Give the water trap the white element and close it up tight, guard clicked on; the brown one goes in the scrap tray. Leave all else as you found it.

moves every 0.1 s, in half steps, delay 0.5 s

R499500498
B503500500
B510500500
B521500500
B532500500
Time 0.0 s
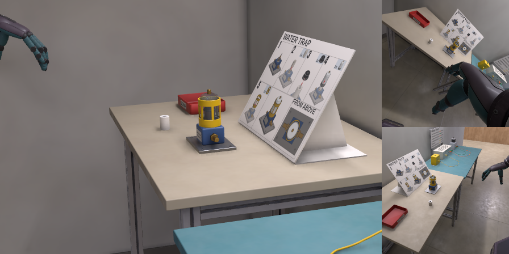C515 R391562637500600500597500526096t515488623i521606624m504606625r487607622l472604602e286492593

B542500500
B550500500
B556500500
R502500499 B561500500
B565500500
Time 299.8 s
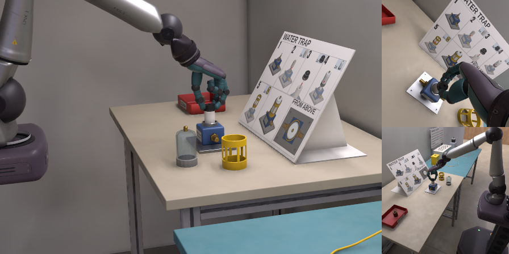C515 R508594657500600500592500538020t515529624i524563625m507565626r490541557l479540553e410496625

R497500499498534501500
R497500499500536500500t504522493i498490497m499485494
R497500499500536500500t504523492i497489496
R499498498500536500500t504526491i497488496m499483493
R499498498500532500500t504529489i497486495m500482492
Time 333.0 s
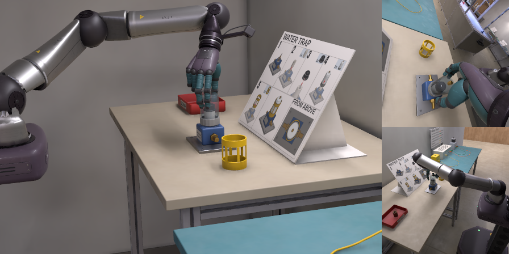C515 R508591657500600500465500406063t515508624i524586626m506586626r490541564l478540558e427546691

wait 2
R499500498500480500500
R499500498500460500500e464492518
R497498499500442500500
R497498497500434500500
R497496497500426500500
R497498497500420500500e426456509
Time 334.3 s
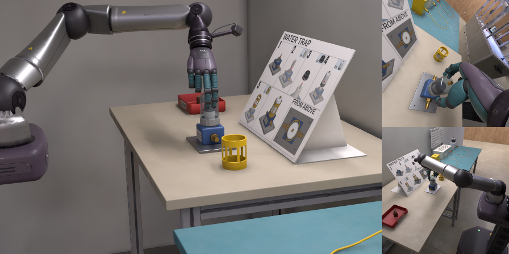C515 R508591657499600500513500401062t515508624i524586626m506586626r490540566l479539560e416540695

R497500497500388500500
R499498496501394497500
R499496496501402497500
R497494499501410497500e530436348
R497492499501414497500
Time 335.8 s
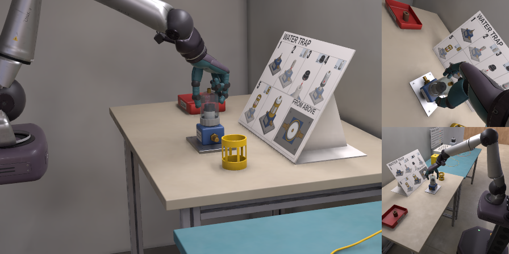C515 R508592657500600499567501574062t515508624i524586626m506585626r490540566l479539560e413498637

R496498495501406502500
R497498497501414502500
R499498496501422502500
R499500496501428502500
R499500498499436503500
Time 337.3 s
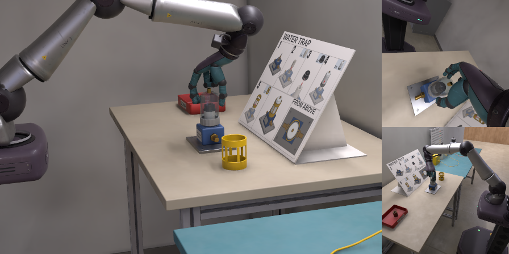C515 R508591657500600500418500558062t515508624i524586626m506585626r490540566l479539560e447521634

Rt500504500i500495500m500495500
Rt500504500i500495500m500495500
Rt500499500i500495500m500495500
Ri500495500m500499500
Rt500503500i500498500m500498499
Rt501519497i499492498m500492497r500500498l500501498
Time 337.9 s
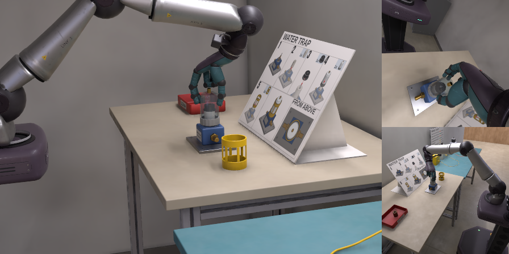C515 R508591657500600500418500558049t515515624i524579626m506579626r490540566l479539560e447521634

Rt503533492i498485496m500485495r500500497l501500497
Rt504538488i498481495m499481494
Rr500500497l501501497
Rt504538488i498479495m500480494r500500497l501500497
hold
Rt503536489i498480495m500481494r500500497l500500498
Rt502529492i498485496m500485495l500500498
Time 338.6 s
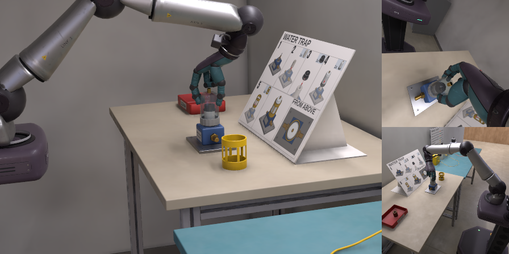C515 R508591657500600500418500558043t515517624i524574625m506575625r490540564l479539558e447521634

Rt502532491i497484496m500484495r500501497l500500498
R499498498500502500500t502527493i498486497m500486496l500501498
R499498498500512500500i498486497
R499498496500524500500r499501499
R499498496500534500500t502530492i497484496m500485495r499501499l500501499
R499498496500538500500t502527494i498486497m500486496e482482496
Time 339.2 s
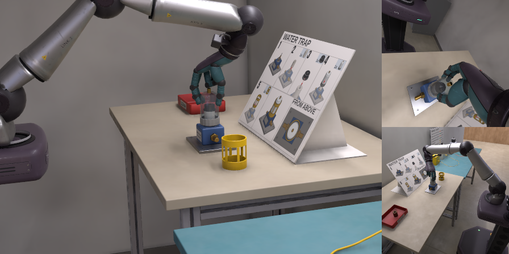C515 R508591657500600500418500558041t515517624i525573625m506574625r491540559l479540553e447521634

R499498498500542500500r500501499l500501499
R499498498500544500500t504530492i498484496m500484495
R499498498500546500500t505533490i497483495m500483494r500502499
R499498498502550499500i497483496
R499498498501552497500t505536489i497481495m499482494
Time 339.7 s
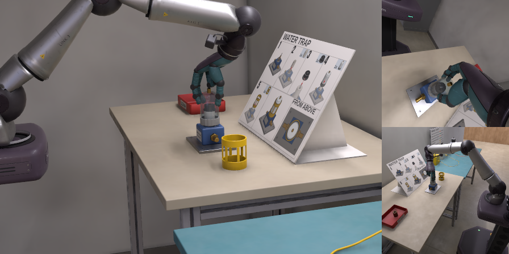C515 R508591657500600500428500569042t514517624i524574625m506574625r490541557l479541551e446520633

R499498498499554498500t504533491i498483496m499484495
R497498499500556500500t504534490m499483494
R497498499500560500500t503530492i498484496m500485495
R497498499500562500500t503527493i497486497m500486496
R497498499500564500500t503528493i497485497
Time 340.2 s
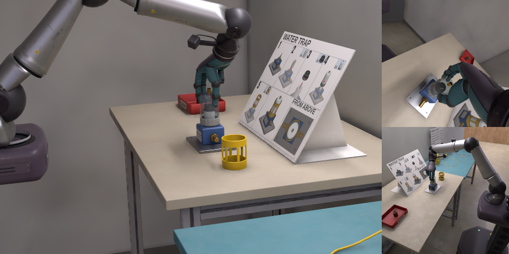C515 R508591657499600500457500590041t515517624i524574625m506574625r490543556l478542551e440514632

R497498497500566500500e449468513
R497498497499568498500t504532491i498483496m500484495
R497498497499568498500t503529492i498484496m501485495
R499498498499570498500t504532491i498483496m500483495
R497498499500572500500t504536489i498481495m500482494
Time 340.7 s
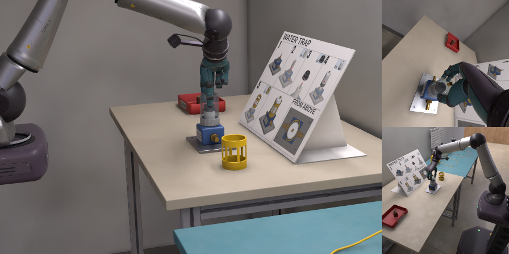C515 R508591657499600500501500600042t515517624i524574625m506574625r490543556l478542551e431507631

R497498499500574500500t505538488i498479495m500480493
R497498497500574500500t504534490i498481495m500482494
R497498497499574498500t505537488i497480494m500481493
R497500497497574499500m500480493
R497500497498576501500
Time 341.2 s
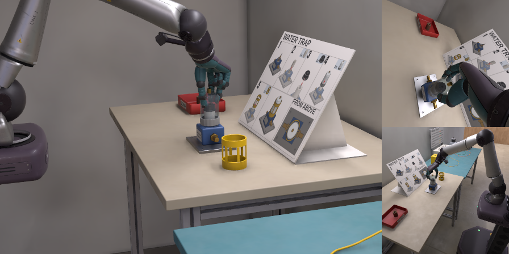C515 R508591657500600500552500585041t515518624i524574626m506574626r490543556l478542551e419500634

R497500497498576501500e462508576
R495500498498576501500
R496500500498574501500
R497500499498574501500
R497500499498574501500e473564638
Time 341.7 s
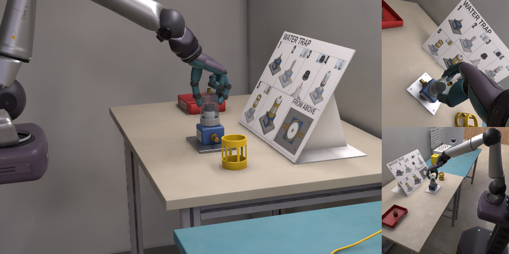C515 R508591657500600500591500542041t515518624i524574625m506574625r490543556l478542551e408496638

R496498500498574501500
R496498500498574501500
R497498499498572501500
R497498499498570501500
R498498501498570501500t502536488m499481493
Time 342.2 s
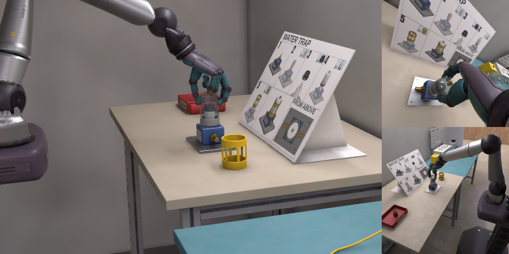C515 R508591657500600501599500485041t516518624i525574625m506574625r490543556l478542551e401501658

R498498501498568501500t501529492i497484496m500485495
R497498499498566501500t501527493
R497498499500562500500t502529492i497483496m500484495
R497498499500560500500t503533490i497481495m500482494
R497498499501558502500t503529492i498483496m500484495
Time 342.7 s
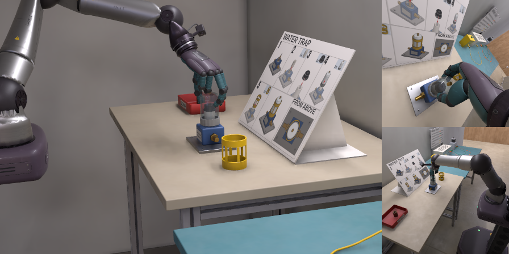C515 R508591657500600500576500435041t516518624i524574625m506574625r490543556l478542551e399518684

R497498499501556502500
R497496499500554500500t502527493i498484496m500485495
R498496501500550500500t503531491i497482496m499483494
R497496499500548500500t503535489i496480495m499481493e547532495
R497496499502544499500t504537488i496479495m499480493
